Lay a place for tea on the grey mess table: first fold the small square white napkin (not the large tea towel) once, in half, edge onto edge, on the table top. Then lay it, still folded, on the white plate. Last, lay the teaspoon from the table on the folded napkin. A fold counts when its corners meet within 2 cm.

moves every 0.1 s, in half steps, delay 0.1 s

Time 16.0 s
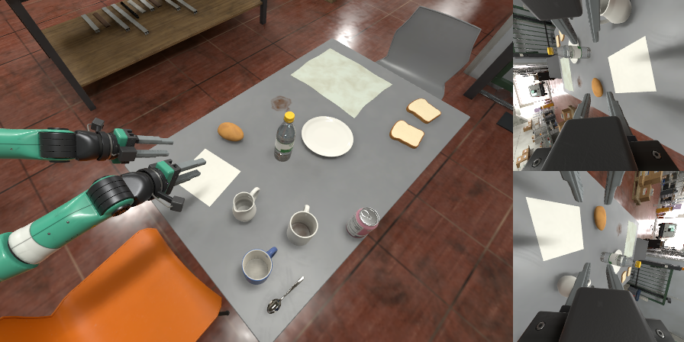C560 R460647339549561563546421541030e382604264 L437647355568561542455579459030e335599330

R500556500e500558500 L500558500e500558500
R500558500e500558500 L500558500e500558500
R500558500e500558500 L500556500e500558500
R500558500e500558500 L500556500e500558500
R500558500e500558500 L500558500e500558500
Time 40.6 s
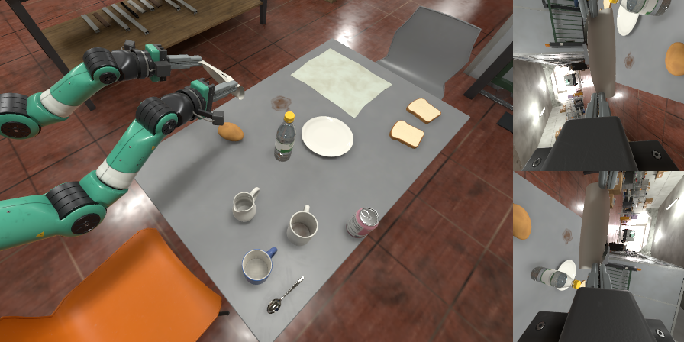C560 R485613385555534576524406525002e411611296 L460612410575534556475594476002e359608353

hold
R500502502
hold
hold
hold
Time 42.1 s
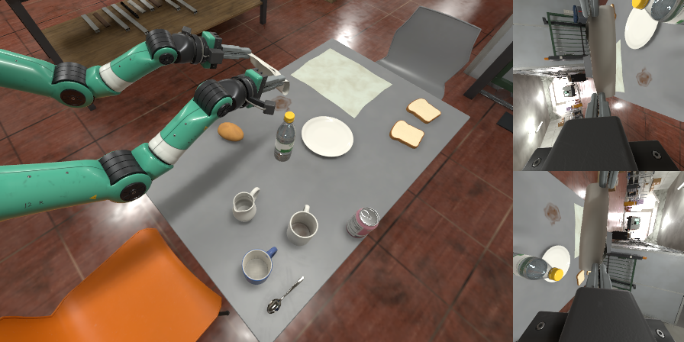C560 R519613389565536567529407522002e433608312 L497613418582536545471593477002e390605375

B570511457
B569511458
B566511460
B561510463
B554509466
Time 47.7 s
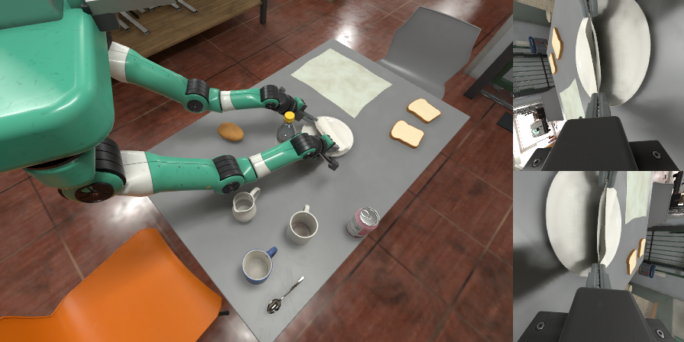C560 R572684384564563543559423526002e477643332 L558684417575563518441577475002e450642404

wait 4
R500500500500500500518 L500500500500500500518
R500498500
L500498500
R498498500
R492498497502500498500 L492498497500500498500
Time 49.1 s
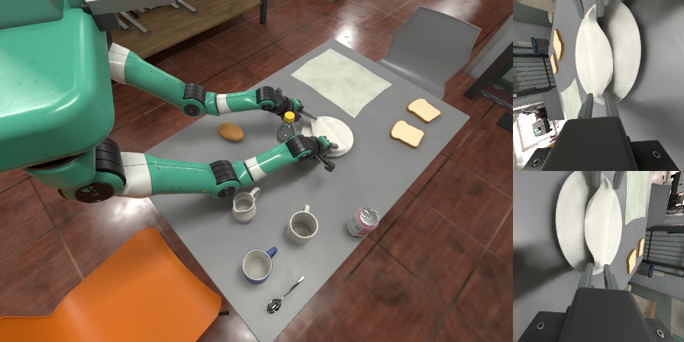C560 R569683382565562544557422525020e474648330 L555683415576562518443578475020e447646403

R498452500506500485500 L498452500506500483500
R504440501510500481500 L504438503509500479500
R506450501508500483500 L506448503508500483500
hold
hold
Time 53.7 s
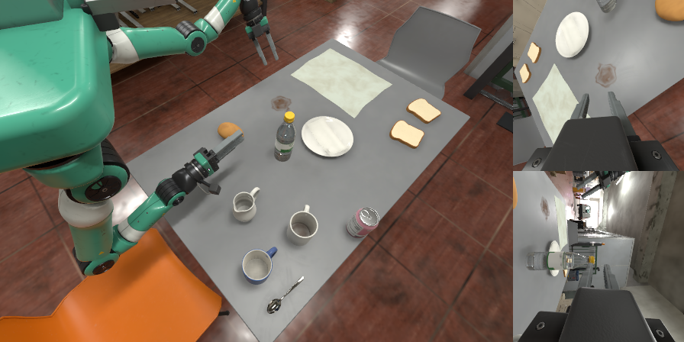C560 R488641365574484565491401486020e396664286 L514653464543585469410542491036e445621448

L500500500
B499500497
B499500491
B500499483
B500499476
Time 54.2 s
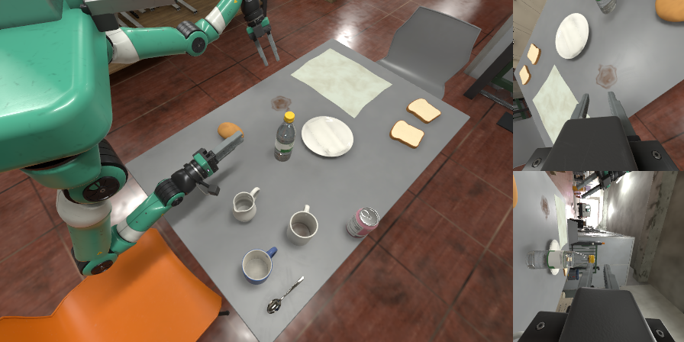C560 R488641363575484564491401486020e395664286 L516653462542585468410542492036e445621448

B499499469
B499499462
B499499456
R500500500 B499499450
B498499444
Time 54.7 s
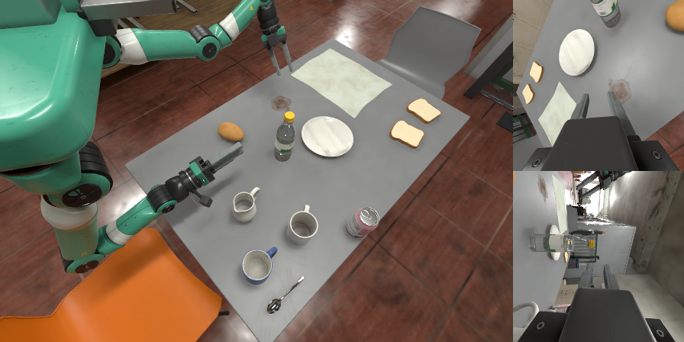C560 R488641352583484554489401487020e387664287 L529653446538585463409542504036e456621442

B498499438
B498499433
B498498429
B498498425
B498498422
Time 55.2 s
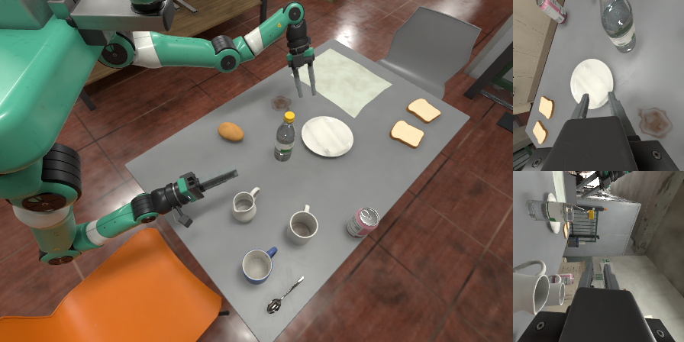C560 R484641330594484531487401491020e368664294 L547653410527585454414542528036e477621423

B498498418
R500500500502500500500 B498498415
B498498413
B498498412
B498498412
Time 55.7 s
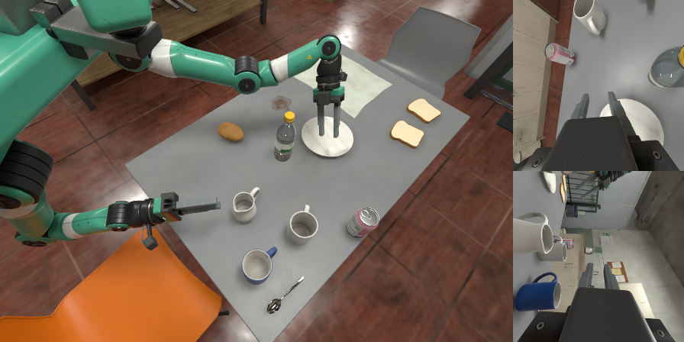C560 R473641309599484504484401494020e354664303 L556653368513585449424542550036e491621403

B498499411
B497498411
B497498412
B498498414
B498498416
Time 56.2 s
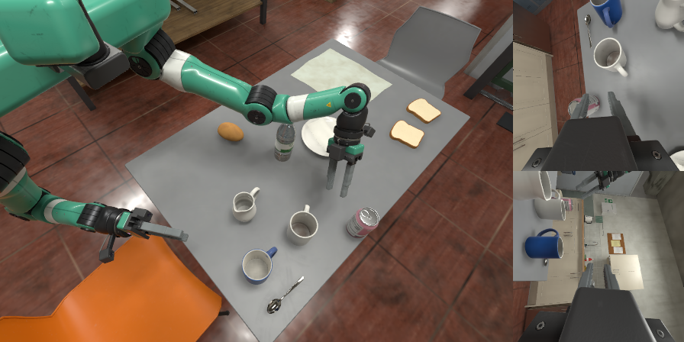C560 R454641289595484473483401499020e339664321 L552653319497585447444542571036e501621373

B498498419
B498498422
B498499425
B498499429
B498499434
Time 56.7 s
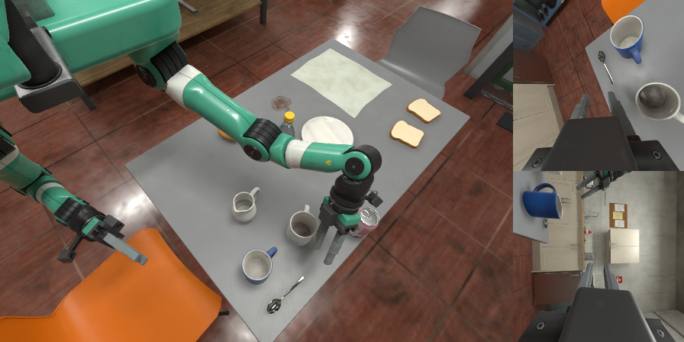C560 R433641276584484447484401504020e332664340 L535653278482585450466542584036e501621343

B499498440
B499498445
B499499451
B499499457
B499499464
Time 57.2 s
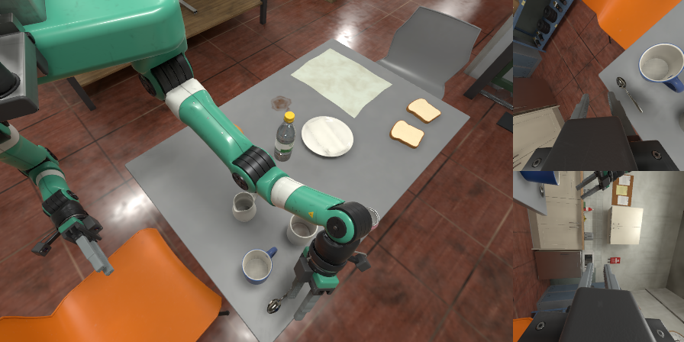C560 R416641272571484432485401507020e330664355 L517653253472585455484542589036e496621322

B499499470
B499500477
B500500484
B500500492
hold
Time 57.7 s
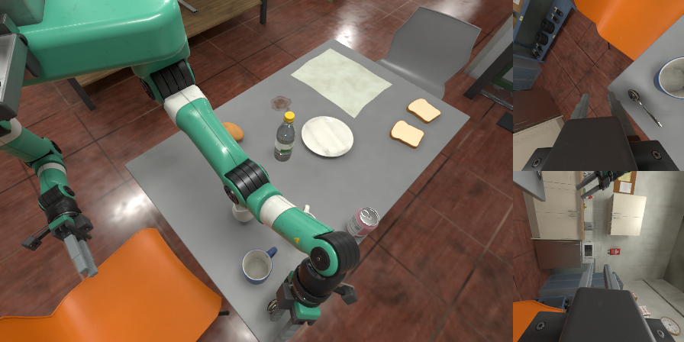C560 R409641271565484426485401508020e330664362 L507653243469585457492542590036e492621313

hold
hold
L521528521511484505500
L542558543519468510500
L559582565528456514500
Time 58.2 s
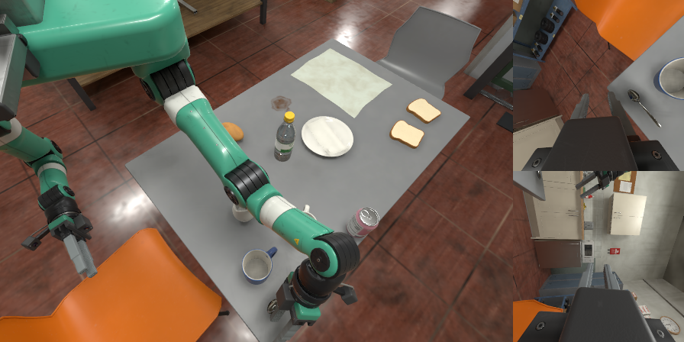C560 R408641271565484426485401508020e330664363 L508655244469585458488540591036e492621313

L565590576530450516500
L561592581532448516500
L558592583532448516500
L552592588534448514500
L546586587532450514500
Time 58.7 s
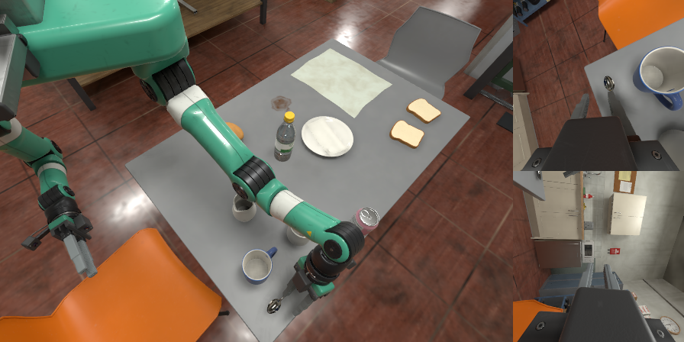C560 R408641271565484426485401508020e330664363 L520672259472590466455519587036e496627320

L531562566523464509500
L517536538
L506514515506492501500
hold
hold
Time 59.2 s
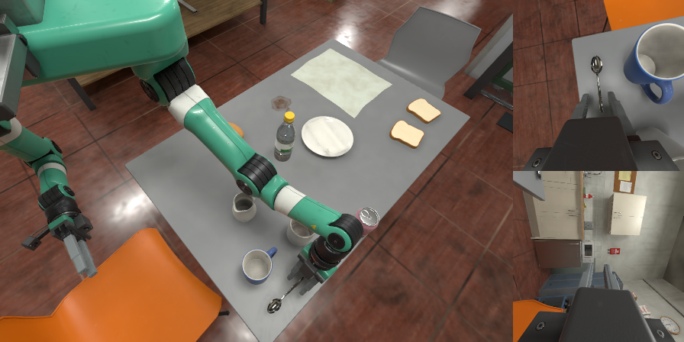C560 R408641271565484426485401508020e330664363 L525682269473592472438505578036e497632325

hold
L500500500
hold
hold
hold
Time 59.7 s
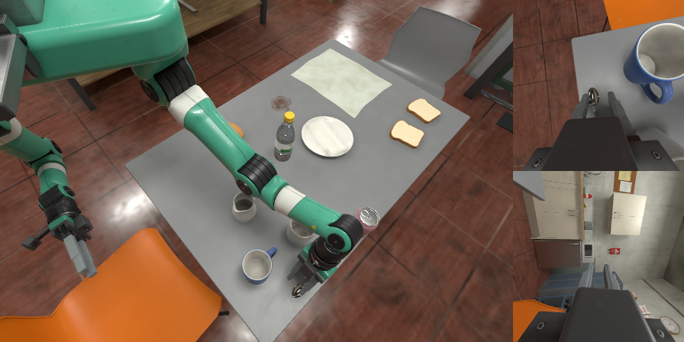C560 R408641271565484425485401508020e330664363 L525682269473592473438505578036e497632325

L526508515502498498500
L550516528501496496500
L572522541503496494500
L576526542503496492500
L557534533503496494500
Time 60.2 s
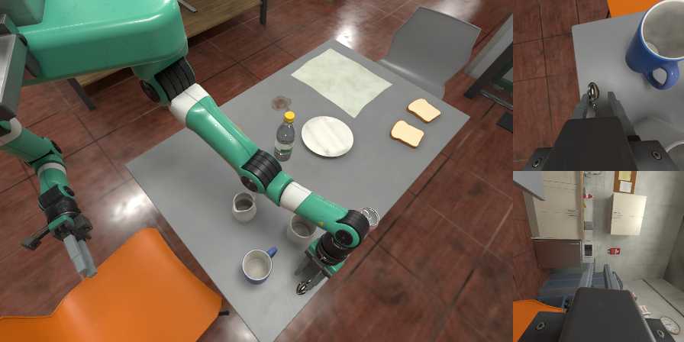C560 R408641271565484426485401508020e330664363 L532684273475593473437506577036e500629326

L533540520
L513540508
L504534501
L502522500
hold
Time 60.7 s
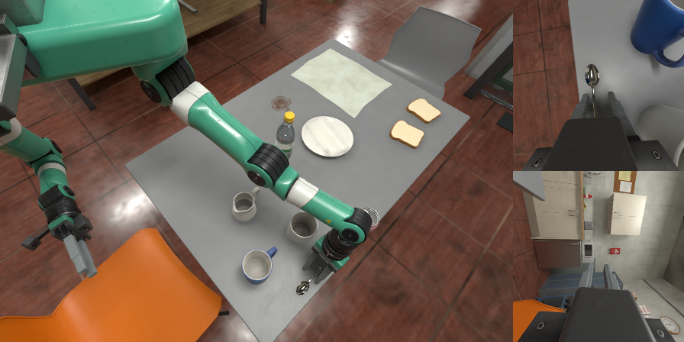C560 R408641271565484426485401508020e330664363 L537691276478594474436506577036e504624327

hold
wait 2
L510500501499498496497
L517500504499498492500
L517500504
L511500505499498496497
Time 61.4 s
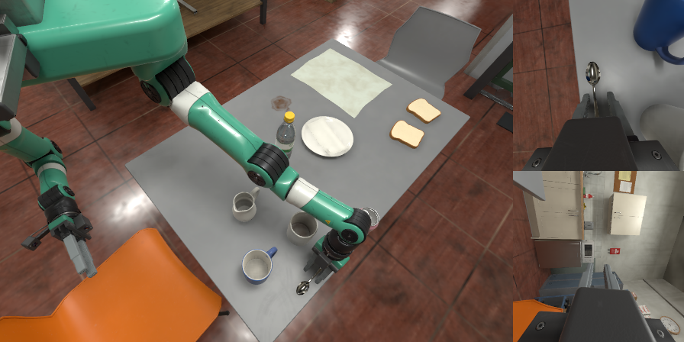C560 R408641271565484425485401508020e330664363 L539692276480594474436508576033e504624327

L504500501
L502500500500500500497
hold
L500500500500500500497
L500500500
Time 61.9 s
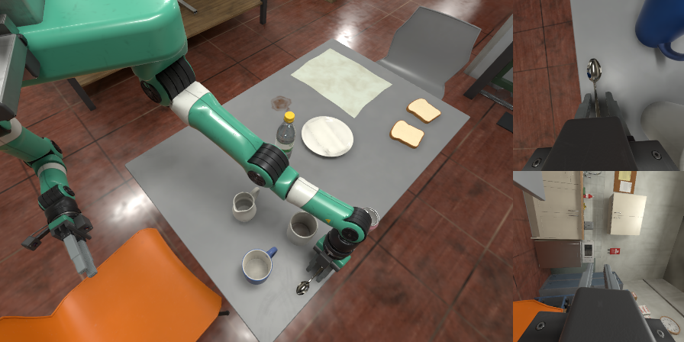C560 R408641271565484425485401508020e330664363 L540692277481595473435508576024e504625328

L500500500500500500497
hold
L500500500500500500497
hold
L500500500500500500497
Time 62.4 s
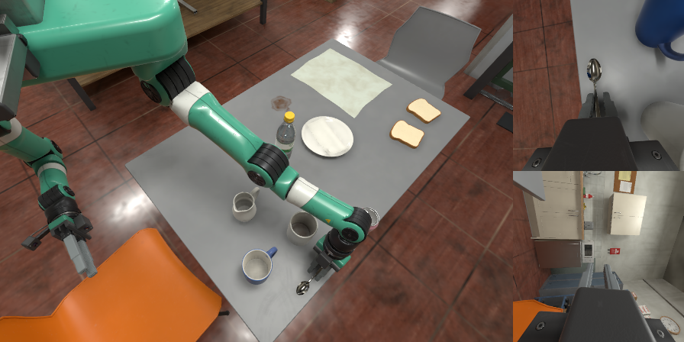C560 R408641271565484425485401508020e330664363 L540692276481595473435508576018e504625328

hold
L500500500500500500497
hold
L500500500500500500497
hold
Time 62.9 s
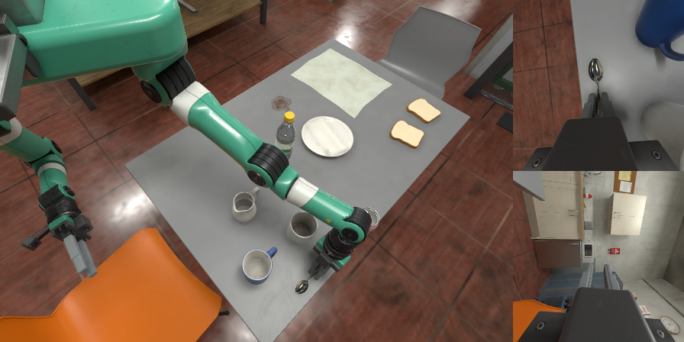C560 R408641271565484425485401508020e330664363 L540692276481595473435508576007e504625328

L500500500500500500497
hold
hold
L500490500
L500478500
L500460500500500500508
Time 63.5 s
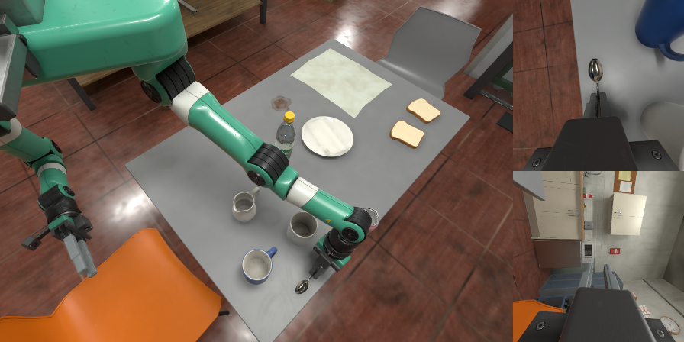C560 R408641271565484425485401508020e330664363 L540691276481595473435508576005e504625328

L502442500
L514414502498498500500
L533388506496496501500
L550370515494492499500
L561364522494490497500
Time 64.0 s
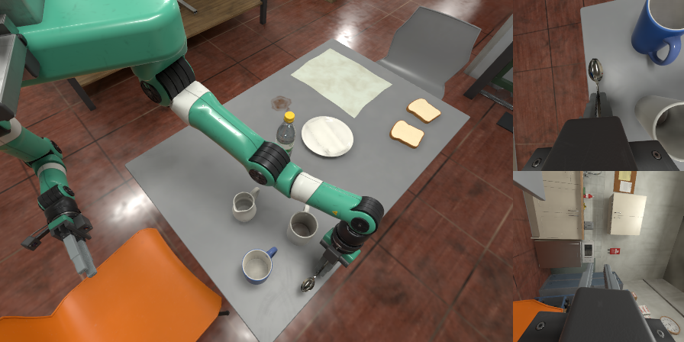C560 R408641271565484426485401508020e330664363 L543677277482594472434510575006e505624328

L572368537491486491500
L581378550488484485500
L590396569487480481500
L594412586487476478500
L593432605489472477500
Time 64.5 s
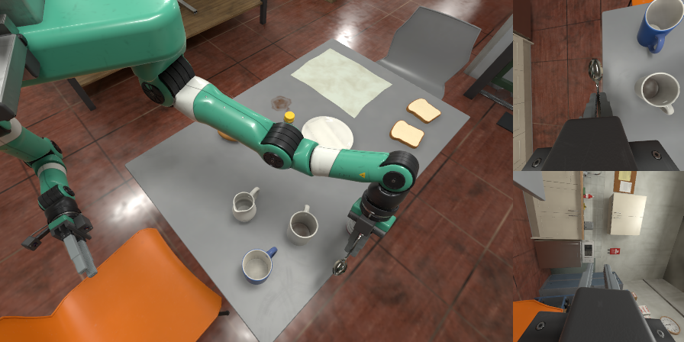C560 R409641271565484426485401508020e330664363 L558653285493593464428520567006e512613333

L589450619491470479500
L580470631494468485500
L571486640497466492500
L562500645500466498500
L552512648501464506500
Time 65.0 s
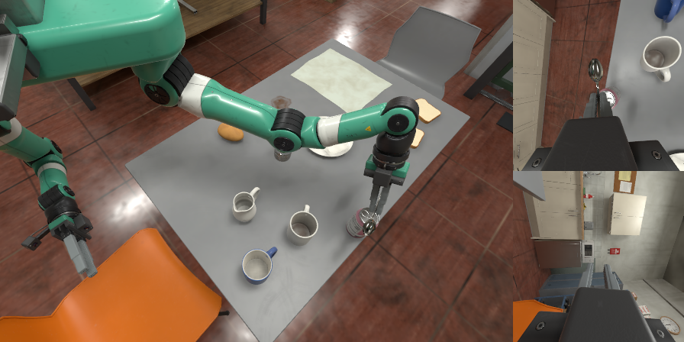C560 R409641271565484426485401508020e330664363 L574645309511591460419532549006e517616347

L540522650504464514500
L530530651505462520500
L518536653505462524500
L508544652503462526500
L498550652502464528500
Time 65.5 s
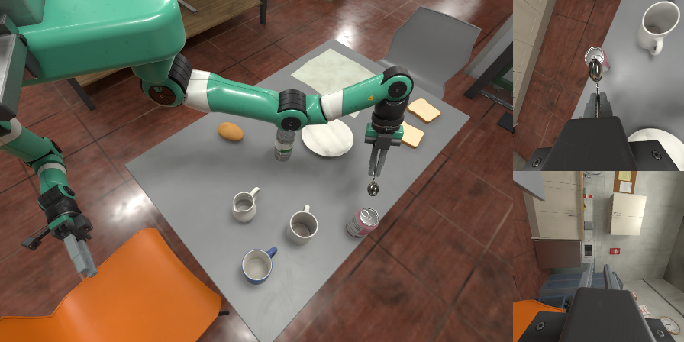C560 R409641271565484426485401508020e330664363 L581650338511593464406522528006e520615363

L492554648502464528500
L483558646501462526500
L479562642501462522500
L472566639501462520500
L468570637502464516500
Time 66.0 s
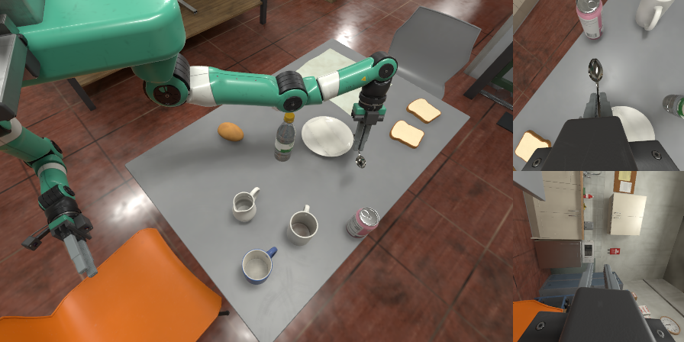C560 R409641271565484426485401508020e330664363 L579661367503594466400505504006e520614378

L464572636502464514500
L461576632504464512500
L455578629503464510500
L452576625503464508500
L460558596503472504500
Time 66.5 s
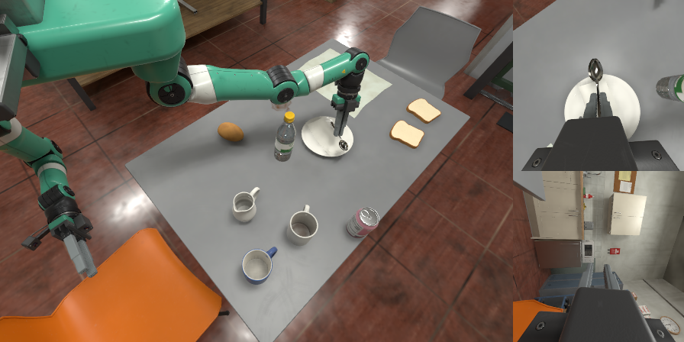C560 R409641271565484426485401508020e330664363 L571675393503594467402496479006e515620392

L475536558
L489516524
hold
hold
hold
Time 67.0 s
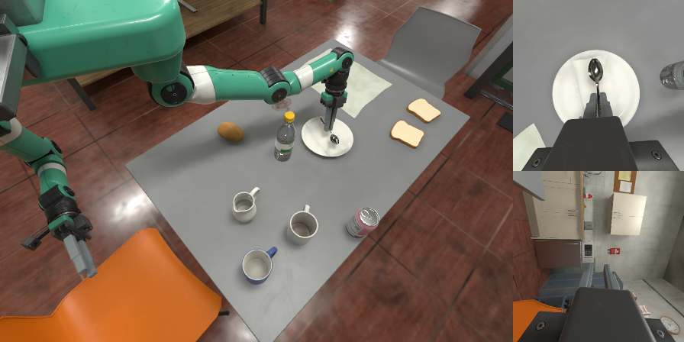C560 R408641271565484425485401508020e330664363 L567681403505595469405495470006e510625398

L502520502
L504538503
L504548503
L503546504
L502534502
L502522502
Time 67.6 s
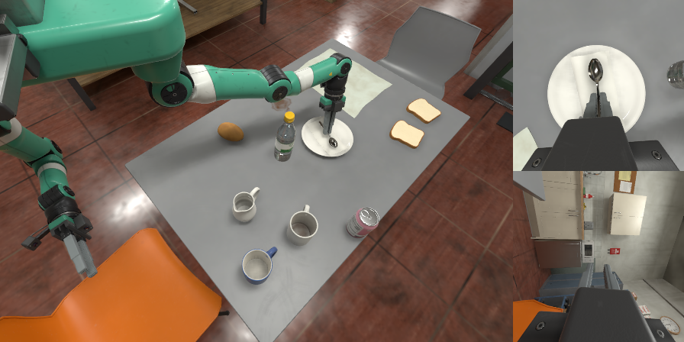C560 R408641271565484426485401508020e330664363 L568687403505595468405495470006e511624398

L502512500
hold
L500502500
hold
hold
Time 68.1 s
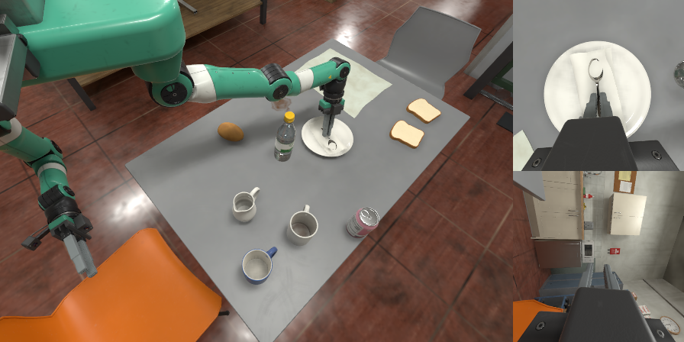C560 R408641271565484425485401508020e330664363 L568690403505595469405495470006e511623398

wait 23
L501496496
L503492490
L506486483
L507482477
L509478475
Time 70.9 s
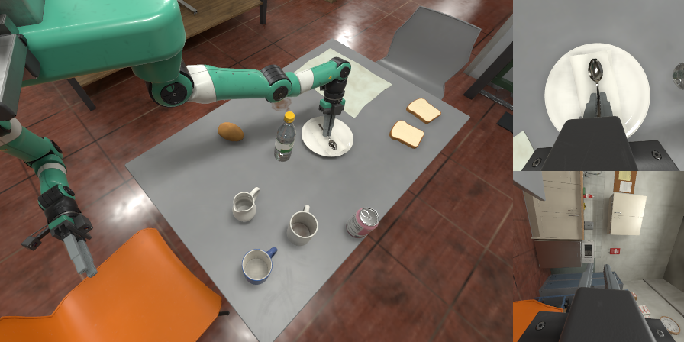C560 R408641271565484425485401508020e330664363 L568689402505595469405495470006e511624397

L506476473
L507476475
L505476479
L504480487
hold
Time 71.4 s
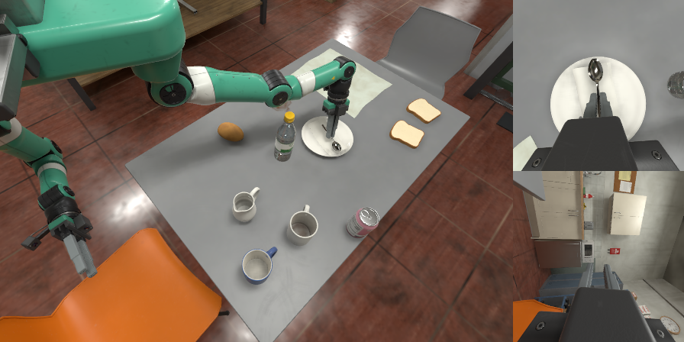C560 R408641271565484425485401508020e330664363 L569685397505595469405495470006e511626395

hold
hold
hold
L495502511498492502500
L491502521498484502500
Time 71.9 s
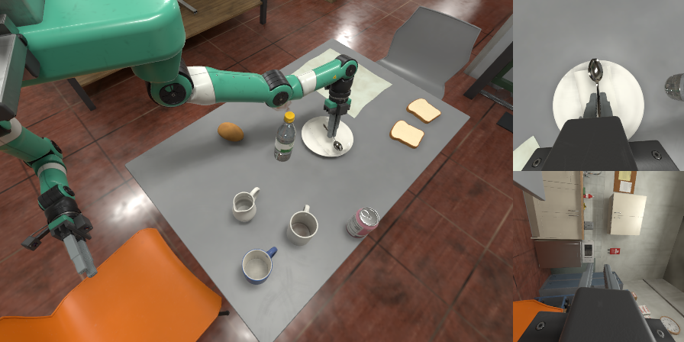C560 R408641271565484425485401508020e330664363 L570683397505595469405495470006e512625395

L488504530499470504500
L486504532499460504500
L490508528498454502500
L491510521498452502500
L494514513500454502500
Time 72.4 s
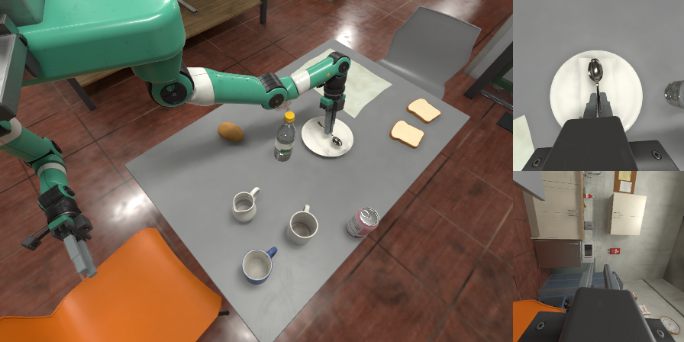C560 R408641271565484425485401508020e330664363 L568684402510595469414493450006e509630397

L497514506500458500500
L498516502500470500500
L500518500
L500518500
L500514500
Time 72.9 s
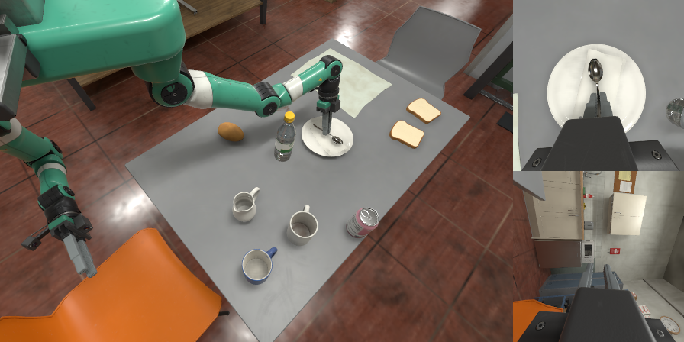C560 R408641271565484425485401508020e330664363 L567687403516595472427492432006e504637396

hold
hold
hold
hold
L500500500500500500520
hold
